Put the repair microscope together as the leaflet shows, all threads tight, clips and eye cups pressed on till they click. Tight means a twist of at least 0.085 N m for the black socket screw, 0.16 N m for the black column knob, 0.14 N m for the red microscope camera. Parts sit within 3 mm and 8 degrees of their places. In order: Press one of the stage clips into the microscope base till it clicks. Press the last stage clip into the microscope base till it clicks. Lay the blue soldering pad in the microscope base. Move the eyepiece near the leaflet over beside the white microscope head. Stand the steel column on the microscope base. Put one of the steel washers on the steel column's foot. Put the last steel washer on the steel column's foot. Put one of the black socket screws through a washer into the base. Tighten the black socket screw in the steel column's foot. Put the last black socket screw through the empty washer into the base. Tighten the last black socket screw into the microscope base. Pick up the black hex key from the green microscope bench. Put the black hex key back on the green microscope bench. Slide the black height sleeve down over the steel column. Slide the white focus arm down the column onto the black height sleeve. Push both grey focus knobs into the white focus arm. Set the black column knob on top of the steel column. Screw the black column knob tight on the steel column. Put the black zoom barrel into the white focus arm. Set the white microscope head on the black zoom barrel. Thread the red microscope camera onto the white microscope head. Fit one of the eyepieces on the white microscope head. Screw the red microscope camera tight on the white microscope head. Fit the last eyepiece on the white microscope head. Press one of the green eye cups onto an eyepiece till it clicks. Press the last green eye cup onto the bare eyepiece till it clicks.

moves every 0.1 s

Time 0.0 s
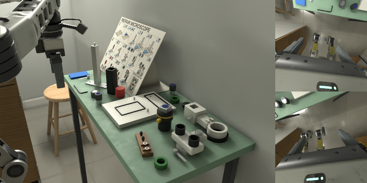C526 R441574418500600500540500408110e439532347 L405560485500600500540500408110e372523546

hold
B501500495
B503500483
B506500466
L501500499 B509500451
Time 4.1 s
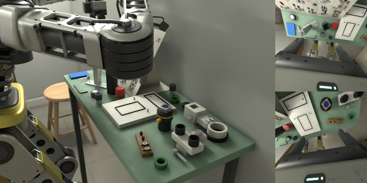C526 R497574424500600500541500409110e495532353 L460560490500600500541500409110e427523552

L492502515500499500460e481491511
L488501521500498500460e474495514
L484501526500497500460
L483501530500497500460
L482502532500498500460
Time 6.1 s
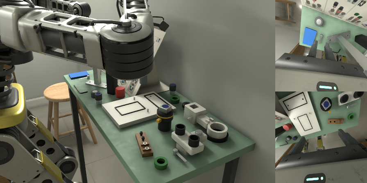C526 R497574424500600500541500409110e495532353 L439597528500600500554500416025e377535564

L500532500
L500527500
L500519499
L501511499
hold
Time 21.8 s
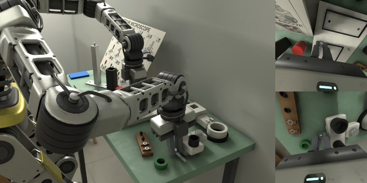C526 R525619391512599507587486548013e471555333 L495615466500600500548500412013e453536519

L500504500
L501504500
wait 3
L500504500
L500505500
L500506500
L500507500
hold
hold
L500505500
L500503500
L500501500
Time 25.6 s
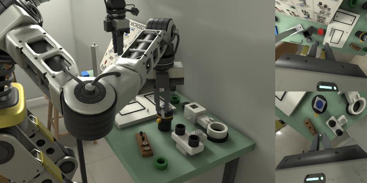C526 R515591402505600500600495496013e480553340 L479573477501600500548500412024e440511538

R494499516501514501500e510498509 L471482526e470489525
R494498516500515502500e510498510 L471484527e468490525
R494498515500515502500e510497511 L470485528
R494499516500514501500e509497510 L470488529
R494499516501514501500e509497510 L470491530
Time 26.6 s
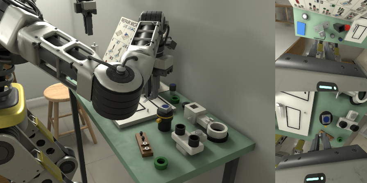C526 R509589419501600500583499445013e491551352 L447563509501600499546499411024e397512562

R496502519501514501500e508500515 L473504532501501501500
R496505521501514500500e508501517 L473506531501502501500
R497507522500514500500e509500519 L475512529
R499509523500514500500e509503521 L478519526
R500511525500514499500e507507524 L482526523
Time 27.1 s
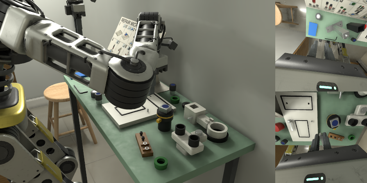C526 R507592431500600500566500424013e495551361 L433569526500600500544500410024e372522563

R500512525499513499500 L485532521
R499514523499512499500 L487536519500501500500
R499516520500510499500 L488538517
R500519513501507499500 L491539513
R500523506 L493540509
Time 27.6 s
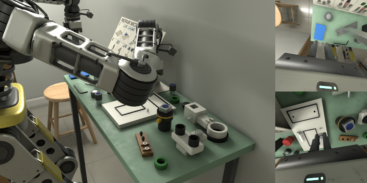C526 R507601442502600499549498413013e497557372 L426588535500600500543500410024e359528560

R500524502500501500500 L496542505
R500521501 L498542503
R500516500 L499539501
R500509500 L500533500
R500504500 L500523500
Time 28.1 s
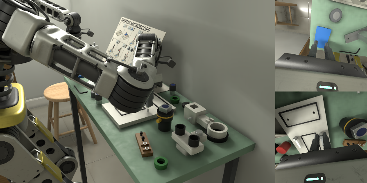C526 R507610443502600499548498412013e495560372 L425610537500600500543500410024e362530561

L500513500
L500506500
hold
hold
hold
R500501499499501500500 L500500499500500500540
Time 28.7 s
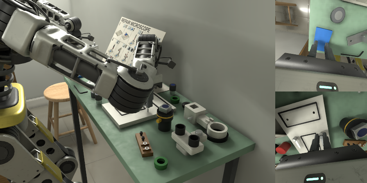C526 R507611443502600499548498412013e495561372 L425614537500600500543500410024e363530561

R500503499 L500500499500500500540
R500504500 L500500500500500500539
R500503500
R500503500 L500501500
R500504500 L501502500
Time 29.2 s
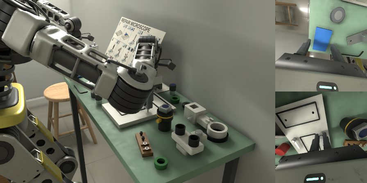C526 R507612443502600498547497412013e495561373 L425614537500600500543500410068e363530561

R500505500 L501505499
R500505500 L500507499
R500504500 L500509500
R500504500 L500510500500499500500
R500505500 L500510499
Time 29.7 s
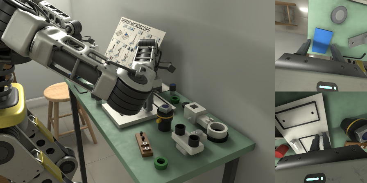C526 R507615443502600498547497412013e494562373 L425618537500600500544500410068e366531562

R500505500 L500508499
R501506500 L500505500
R501507500 L501503500
L501502500
hold
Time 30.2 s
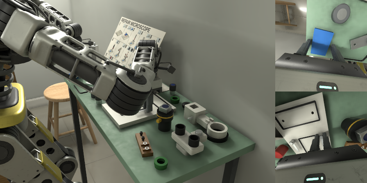C526 R507615443502600498547497412013e494562373 L425620536500600500544500410068e367532562

R500505499
R500503499
R500502499
R500500499
hold
R500499500
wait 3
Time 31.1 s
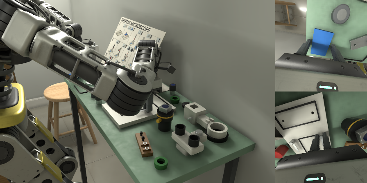C526 R507615443502600498547497412013e494562373 L425620536500600500544500410068e367532562

R500498500 L500501501500500500460
L499501501500500500460
L499501500500501500460
L499501500500501500490
L499501500500500500490
L499501500500500500490
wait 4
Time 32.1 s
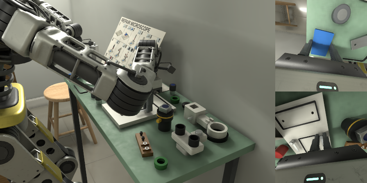C526 R507615443502600498547497412013e494562373 L425621537500600500543500410055e367532562

R500499500500501499523
hold
R500500499500500500500
R500500499
R500497500
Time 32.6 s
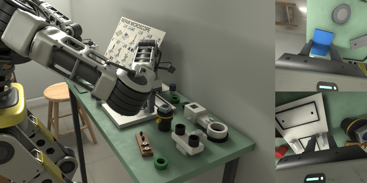C526 R507615442502600498547497412036e494562372 L425621537500600500543500410055e367532562

R500491500
R499485500
R501480501500499500500
R506482507501497498500
R511487514503494496500
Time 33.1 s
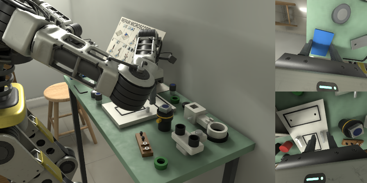C526 R508607444503600499549497413036e496560373 L425621536500600500543500410055e367532562

R517494520505492494500
R520500525507490493500
R521503526508489492500
R521502527508489492500e503497510
R521502527507489492500
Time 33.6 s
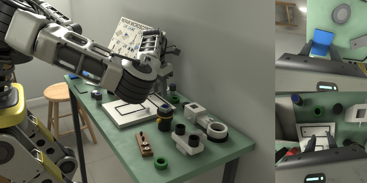C526 R520606458516598514565500424036e497559379 L425621536500600500543500410055e367532562

R521502526507489492500
R518504526508489493500
R516505525508489493500
R512509523507488494500
R509512522507488495500
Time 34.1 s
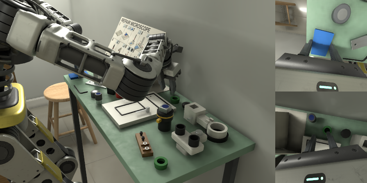C526 R529610471523592531580500440036e497560384 L425621536500600500543500410055e367532562

R507512520506489496500
R506511516505490496500
R503508511504493497500
R502505506503496498500
R501502503
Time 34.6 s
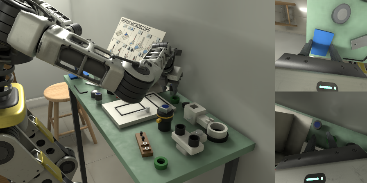C526 R531614478523588541588500452036e496563387 L425621536500600500543500410055e367532562

hold
R500500500500500500500
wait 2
R501500501
R502500503
R502501506
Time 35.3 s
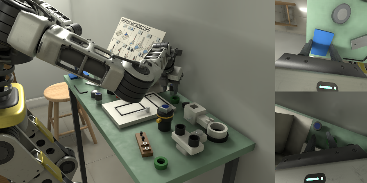C526 R532614479523588541588500452036e496563388 L425621536500600500543500410055e367532562

R503501509
R504502511500499500500
R505502512
R505501511
R504501510
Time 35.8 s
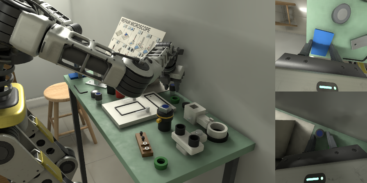C526 R534615485522588541588500453036e496562394 L425621536500600500543500410055e367532562

R503501507
R502500504
R501500502
hold
hold
hold
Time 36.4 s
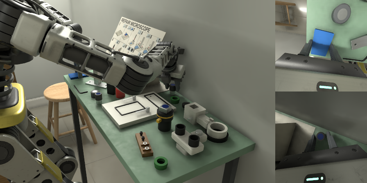C526 R535615486522588541588500453036e496562397 L425621536500600500543500410055e367532562

R500500500500500501464
hold
R500500500500500500500
hold
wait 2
R499497498 L500497500
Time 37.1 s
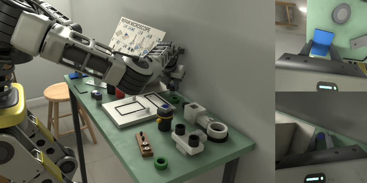C526 R535615486522588542588500453027e496562397 L425621536500600500543500410055e367532562

R498493496 L500492500
R497487492 L501482500
R494482488 L500474500
R492481481 L500468500
R490482476 L500465501
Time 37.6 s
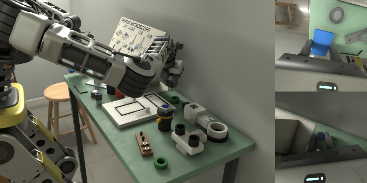C526 R532608481522588542588500453027e497561389 L425610537500600500543500410055e362530561

R488484474e503492470 L500464500
R487485473500502500500 L500464500
R486485473500503500500 L500464500
R485486473500504501500 L501464499
R484488473499505501500 L502465497
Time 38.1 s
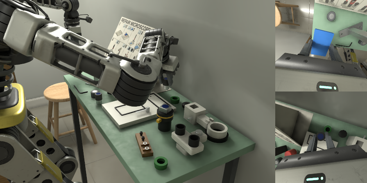C526 R525600466524588541586500449027e497557373 L425590536500600500543500410055e357528559

R485488473499505500500 L503467494
R485488473500505500500 L505468489
R485488473500505501500 L508470485
R485488473500505501500 L510472481
R485488473500505500500 L511473479e526486507
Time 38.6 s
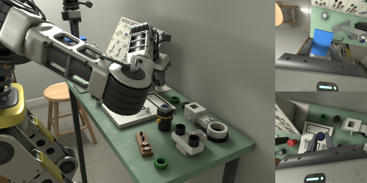C526 R516593451528588538581500441027e493554359 L428573530500600500543500410055e364526562

R486490472500505500500 L512476477500499500500e529482506
R487490471500505500500 L514481476
R490493470499505500500 L517487475
R493494470499505500500 L519491473499499500500
R496497469500506501500 L521496471
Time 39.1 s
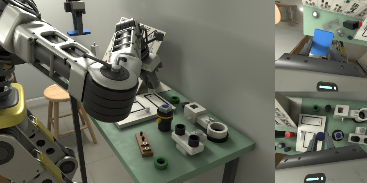C526 R510588435532588535574500433027e487548345 L437563516500600500545500410055e383516564

R499499468500506501500 L522499471499499500500
R502501467500507500500 L523500471500498500500
R505502466500507500500 L523500472e542486490
R506503466500507500500 L523500471499499499500e540487487
R506503466500507500500 L522501471499499499500e539490485
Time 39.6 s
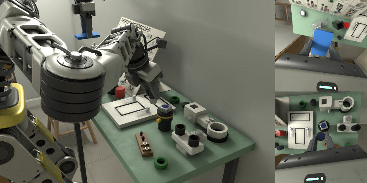C526 R511588419535588531566500425026e475538330 L448563502500600500547501411055e407509559

R505504467500507500500 L522504472500499500500e538494483
R505506468500506500500 L523506473500499500500e536496481
R505510473500505500500 L523506473
R506515480500504500500 L522508473
R506523488500503500500 L522511474
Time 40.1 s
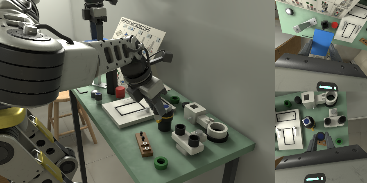C526 R514593402538588527557500418026e465529322 L461566485500600500548500412055e427507549

R506528495 L522512474
R506531499 L522513474
R505532500 L521514474
R503530500 L522514474
R501526500 L522514473e523505474
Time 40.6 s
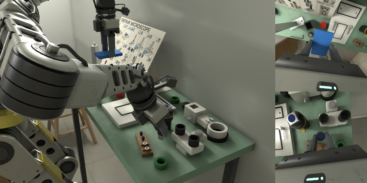C526 R517610400539588527556501417027e468535325 L473574471499600500548500412055e442511535

R500518500 L522514473e521505473
R500510500 L521513474
R500504500 L519512476
R500501500 L517509480
L512507486
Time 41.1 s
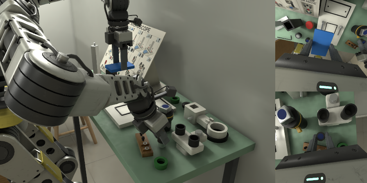C526 R517615400539588527556500417027e469537326 L483580458500600500548500412055e452515521

L507504492
L503502496
hold
hold
hold
R500500500500500500515 L500503500
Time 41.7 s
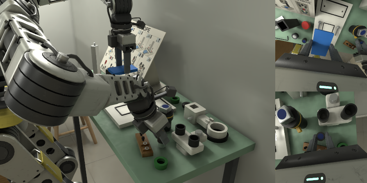C526 R517615400539588527556500417027e469537326 L486582455500600500548500412055e453516519

R500500500500500500510 L502507498
L504513496
L506519493
R499498499 L507524492
R497496498 L508527492
